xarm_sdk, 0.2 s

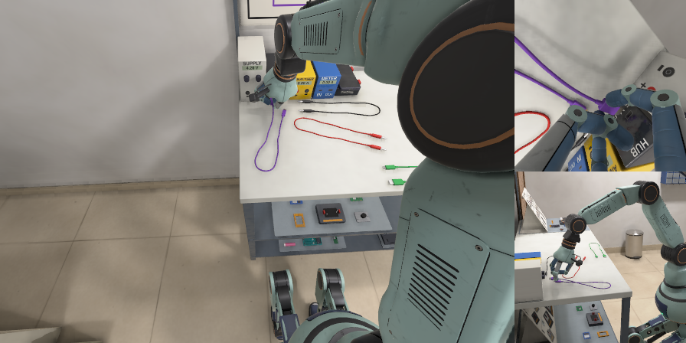R 593 120 31, 35 9 -93, 93 5 36, 23, tips 0 27 99, 16 7 132, -14 6 129. Base. Camera 74 205 451, 55 -4 -84, -7 -100 0
arm.set_servo_cartesian([593.0, 120.2, 31.0, 159.0, -3.6, 94.3])
arm.set_gripper_position(140)
arm.move_thumb(0.0, 26.9, 98.7)
arm.move_index(16.1, 6.7, 132.0)
arm.move_middle(-13.5, 5.8, 129.5)
base.move(0.0, 0.0, 0.0)

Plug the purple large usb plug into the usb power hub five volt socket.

arm.set_servo_cartesian([603.2, 120.7, 29.1, 158.4, -4.0, 95.4])
arm.set_gripper_position(51)
arm.move_index(10.4, 5.9, 129.2)
arm.move_middle(-7.0, 5.0, 125.7)
base.move(-0.2, 0.0, 0.0)
